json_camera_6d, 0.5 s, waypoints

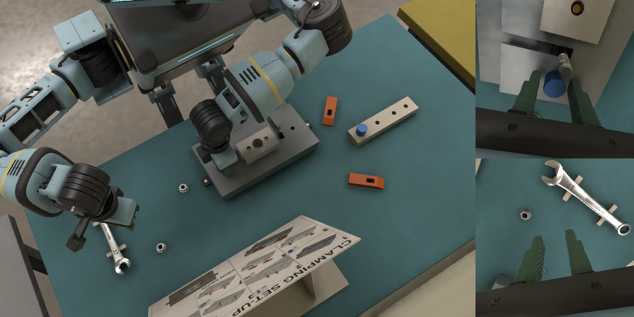R -253 143 918, 7 44 90, -98 -15 15, 28. L -41 15 1049, 7 44 90, 51 76 -41, 36. Base. Camera 1002, -6 -43 -90
{"right": {"position": [-0.253, 0.143, 0.918], "rotation": [-0.203, 0.887, -0.415, -0.977, -0.154, 0.149], "gripper": 0.028}, "left": {"position": [-0.041, 0.015, 1.049], "rotation": [0.857, -0.485, 0.172, 0.511, 0.758, -0.405], "gripper": 0.036}, "base": [0.000, 0.000, 0.000]}

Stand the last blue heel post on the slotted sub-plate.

{"right": {"position": [-0.253, 0.143, 0.919], "rotation": [-0.205, 0.885, -0.418, -0.976, -0.156, 0.150], "gripper": 0.028}, "left": {"position": [-0.026, -0.025, 0.989], "rotation": [0.861, -0.478, 0.172, 0.504, 0.762, -0.406], "gripper": 0.044}, "base": [0.001, 0.000, 0.000]}
